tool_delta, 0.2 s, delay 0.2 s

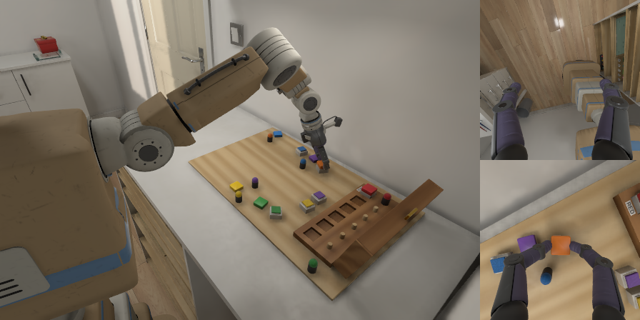R 262 536 741, 36 93 3, 12 -2 -99, 25, tips 0 -20 145, 0 22 146. L -864 327 613, 0 100 0, 92 0 40, 126, tips 0 75 146, 0 -74 147. Base. Camera 577, -1 58 82, 100 1 0

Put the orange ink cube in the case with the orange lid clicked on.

R495500511500499500484t500539476i500446460 L500500500 B500500500
